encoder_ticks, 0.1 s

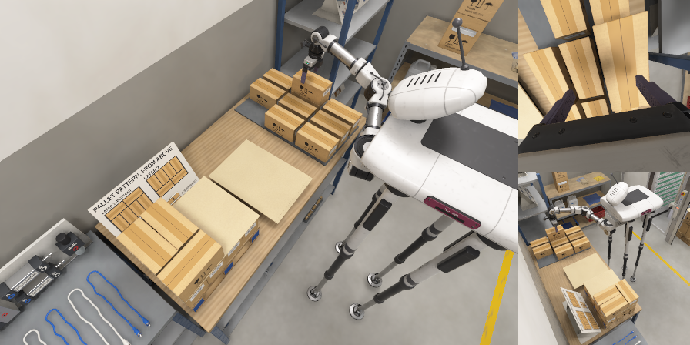R joints 75 102 -78 69 -83 101 -2, 723 -392 1126, 8 -1 -100, -4 -100 1, 110. Torso joints 685. Base. Camera 171 775 2081, 34 -45 -83, -80 -60 0
2906,3212,1161,2834,1105,3195,2030,110,685,0,0,2048

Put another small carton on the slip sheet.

2905,3212,1161,2835,1105,3195,2031,110,685,1,-27,2048
